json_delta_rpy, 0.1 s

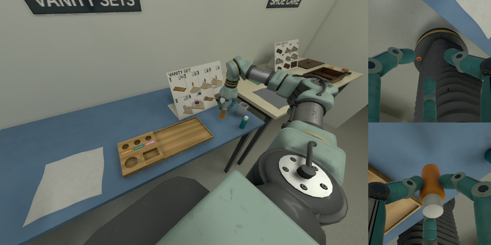R 391 -573 120, 0 0 -100, -100 -8 0, 25, tips 0 -17 146, 19 11 146, -19 11 146. L 365 300 198, 0 1 -100, 83 -55 -1, 43, tips 0 30 147, 25 -15 147, -26 -15 147. Base. Camera 89 -51 564, 56 -43 -70, -61 -79 0

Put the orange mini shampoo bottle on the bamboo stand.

{"right": {"position": {"x": 6.8, "y": 22.6, "z": -0.6}, "rotation": {"roll": -0.1, "pitch": 0.0, "yaw": 2.8}, "grip": 0.07}, "left": {"grip": 0.31}}
